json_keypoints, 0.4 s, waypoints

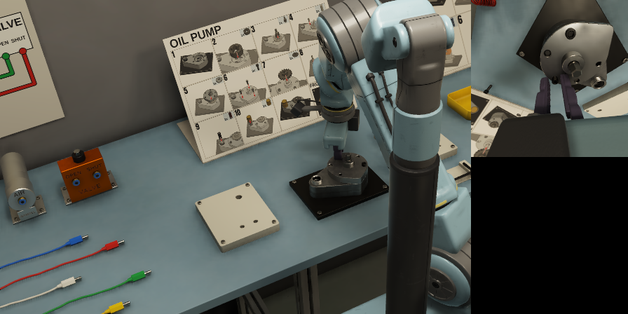R 481 -34 73, 0 0 -100, -78 62 0, 16. Camera -518 540 972, 75 -25 -61, -40 -91 -12
{"arm": {"points": [481.2, -33.7, 192.7, 495.4, -45.2, 72.8, 467.1, -22.6, 72.7]}}

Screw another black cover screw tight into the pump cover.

{"arm": {"points": [482.4, -26.7, 193.3, 500.1, -21.8, 73.3, 465.3, -31.8, 73.2]}}
